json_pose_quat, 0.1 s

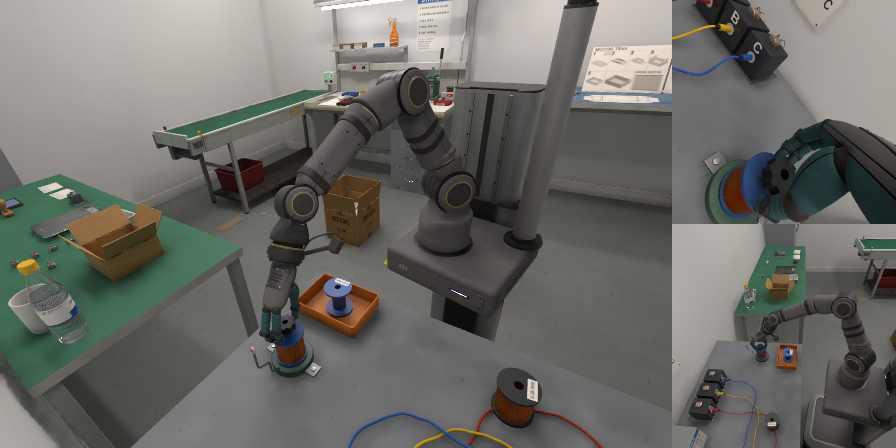R 552 -30 91, -2 -2 -100, 94 33 -3, 41, tips 13 13 105, 19 66 105, 5 66 105. Base. Camera 758 351 539, -58 -64 -51, -70 71 -8
{"arm": {"position": [0.552, -0.030, 0.091], "rotation": [0.003, -0.579, -0.815, 0.017], "gripper": 0.041, "thumb": [0.013, 0.013, 0.105], "index": [0.019, 0.066, 0.105], "middle": [0.005, 0.066, 0.105]}, "base": [0.000, 0.000, 0.000]}

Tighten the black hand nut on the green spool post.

{"arm": {"position": [0.554, -0.029, 0.096], "rotation": [0.002, -0.296, -0.955, 0.003], "index": [0.019, 0.065, 0.105]}}
